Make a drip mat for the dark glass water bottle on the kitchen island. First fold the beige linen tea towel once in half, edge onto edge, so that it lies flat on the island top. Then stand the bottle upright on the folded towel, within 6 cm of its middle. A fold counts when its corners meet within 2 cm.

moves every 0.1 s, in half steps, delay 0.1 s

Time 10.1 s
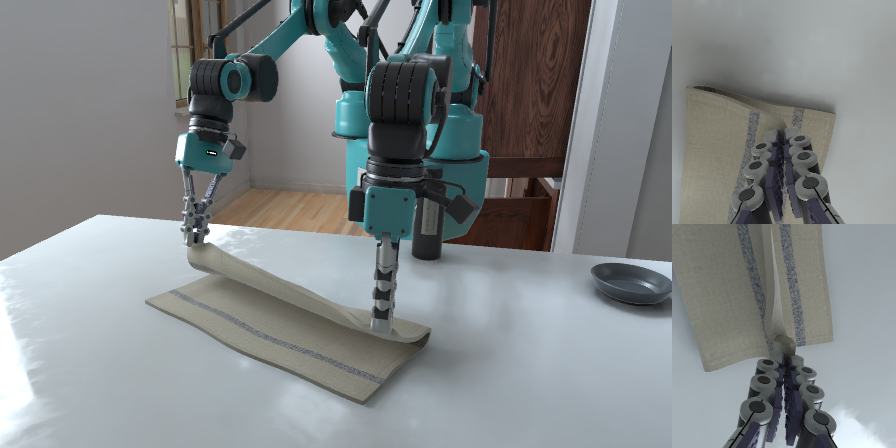C519 R442575443487594468415473454002e488485558 L515578383497600493486493401002e546482483

R475528468493524496500 L476538463499476501500
R482520478496518496500 L482526475499482501500
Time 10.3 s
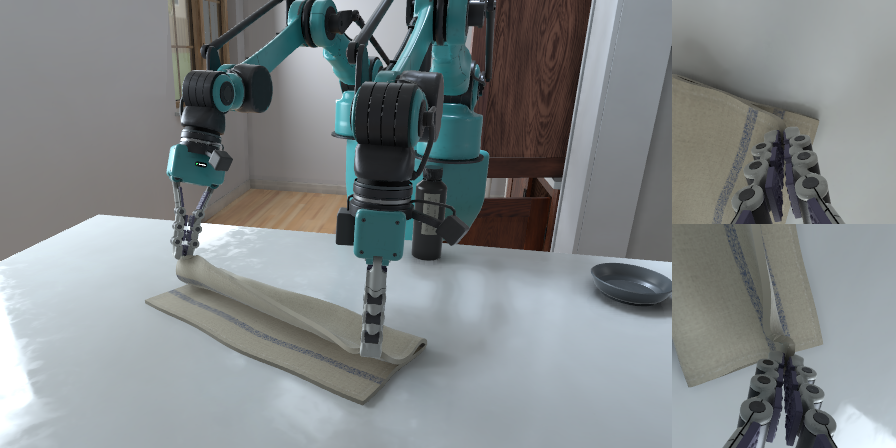C519 R440578440486593466412473461002e487488557 L512581379497600493493493401002e545486482

R489512488497512497500 L488516484
R493504498 L495506491497494500500
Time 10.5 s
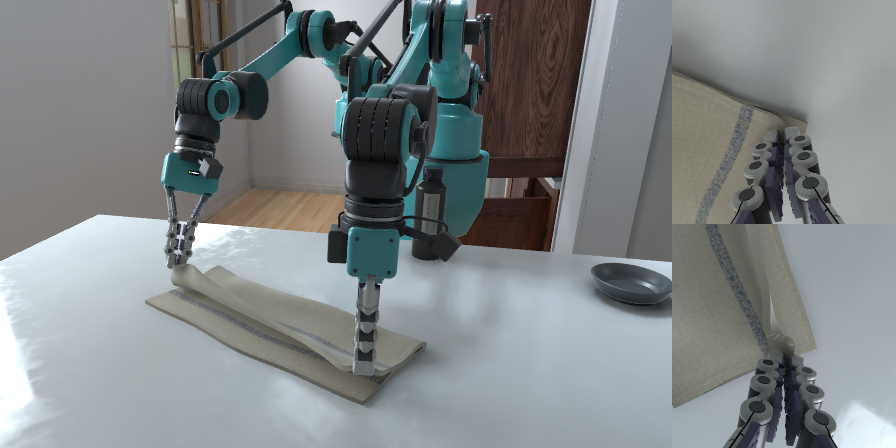C519 R438580438486593466410474466002e487493555 L510584376497600493499493400002e544493480

R497498503499504499513 L499500499497496500513
hold
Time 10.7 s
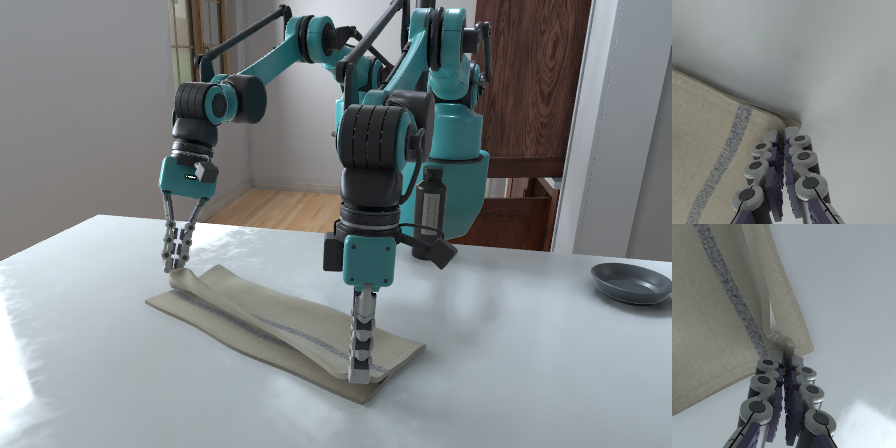C519 R438581437486593466409474468002e486495555 L509586375497600493501493400002e543495479

R498496504
hold
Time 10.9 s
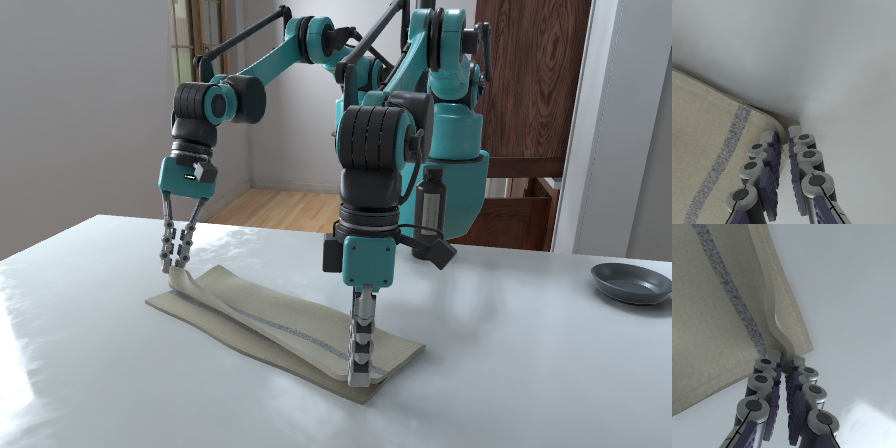C519 R437581437486593466408475469016e486495555 L509586375497600492502492400015e543495479

R500498503500500500515 L501496504500502500515
hold
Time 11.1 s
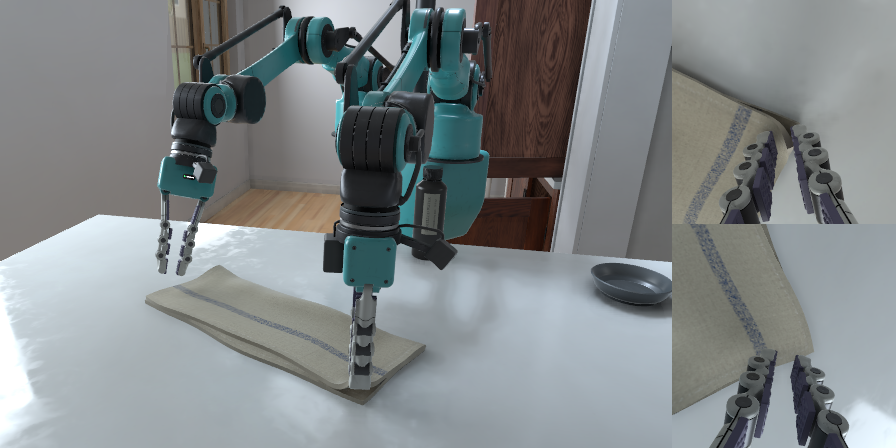C519 R437581437486593466408475469019e486496555 L509586375497600492502492400019e543495479

R501496504
hold
